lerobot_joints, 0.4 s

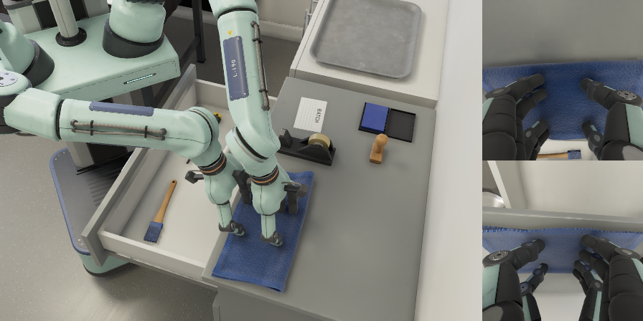R joints -5 82 55 66 -99 69 -87, 697 213 181, 22 31 -93, -73 69 5, 65, tips 0 -44 176, 15 43 178, -15 43 178. L joints 0 55 3 73 -62 61 149, 756 276 180, 15 21 -97, 73 -68 -4, 65, tips 0 44 176, 15 -43 178, -15 -43 178. Torso joints 498. Camera 1215 -55 1094, -56 28 -78, 44 90 0
{"right_j1.pos": -4.7, "right_j2.pos": 82.1, "right_j3.pos": 54.7, "right_j4.pos": 66.4, "right_j5.pos": -99.5, "right_j6.pos": 68.7, "right_j7.pos": -87.5, "right_grip.pos": 42, "right_thumb_x.pos": 0.0, "right_thumb_y.pos": -44.1, "right_thumb_z.pos": 176.4, "right_index_x.pos": 15.2, "right_index_y.pos": 43.0, "right_index_z.pos": 177.7, "right_middle_x.pos": -15.2, "right_middle_y.pos": 42.7, "right_middle_z.pos": 177.9, "left_j1.pos": 0.5, "left_j2.pos": 55.4, "left_j3.pos": 2.5, "left_j4.pos": 72.7, "left_j5.pos": -62.0, "left_j6.pos": 61.0, "left_j7.pos": 148.5, "left_grip.pos": 43, "left_thumb_x.pos": 0.0, "left_thumb_y.pos": 44.2, "left_thumb_z.pos": 176.4, "left_index_x.pos": 15.2, "left_index_y.pos": -43.1, "left_index_z.pos": 177.9, "left_middle_x.pos": -15.2, "left_middle_y.pos": -42.9, "left_middle_z.pos": 177.7, "t1.pos": 497.7}

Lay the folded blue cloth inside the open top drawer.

{"right_j1.pos": -4.8, "right_j2.pos": 82.3, "right_j3.pos": 54.6, "right_j4.pos": 66.2, "right_j5.pos": -99.5, "right_j6.pos": 68.7, "right_j7.pos": -87.5, "right_grip.pos": 36, "right_thumb_x.pos": 0.0, "right_thumb_y.pos": -39.3, "right_thumb_z.pos": 176.4, "right_index_x.pos": 15.2, "right_index_y.pos": 37.9, "right_index_z.pos": 177.6, "right_middle_x.pos": -15.2, "right_middle_y.pos": 37.7, "right_middle_z.pos": 177.9, "left_j1.pos": 0.5, "left_j2.pos": 55.5, "left_j3.pos": 2.5, "left_j4.pos": 72.8, "left_j5.pos": -62.0, "left_j6.pos": 60.8, "left_j7.pos": 148.6, "left_grip.pos": 37, "left_thumb_x.pos": 0.0, "left_thumb_y.pos": 39.2, "left_thumb_z.pos": 176.4, "left_index_x.pos": 15.2, "left_index_y.pos": -38.1, "left_index_z.pos": 177.9, "left_middle_x.pos": -15.2, "left_middle_y.pos": -37.9, "left_middle_z.pos": 177.7, "t1.pos": 497.2}
